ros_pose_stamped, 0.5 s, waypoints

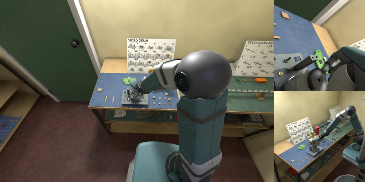R 484 284 92, 15 -2 -99, 76 65 10, 27, tips 16 19 107, 16 75 108, 6 45 62. Base. Head 10 53. Camera 13 186 729, 59 11 -80, 18 -98 0
pose: {position: {x: 0.4838, y: 0.2839, z: 0.0920}, orientation: {x: 0.420, y: 0.904, z: 0.022, w: 0.073}}
gripper: {position: 0.0265}
thumb: {thumb_x: 0.0165, thumb_y: 0.0187, thumb_z: 0.1068}
index: {index_x: 0.0162, index_y: 0.0755, index_z: 0.1077}
middle: {middle_x: 0.0064, middle_y: 0.0449, middle_z: 0.0625}
base: {forward: 0.0000, left: 0.0000, turn_left: 0.000}
head: {pan: 0.177, tilt: 0.923}

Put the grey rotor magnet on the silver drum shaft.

pose: {position: {x: 0.4847, y: 0.2831, z: 0.0866}, orientation: {x: 0.421, y: 0.904, z: 0.022, w: 0.074}}
gripper: {position: 0.0112}
thumb: {thumb_x: 0.0161, thumb_y: 0.0262, thumb_z: 0.1051}
index: {index_x: 0.0172, index_y: 0.0671, index_z: 0.1047}
middle: {middle_x: 0.0065, middle_y: 0.0449, middle_z: 0.0624}
head: {pan: 0.174, tilt: 0.923}
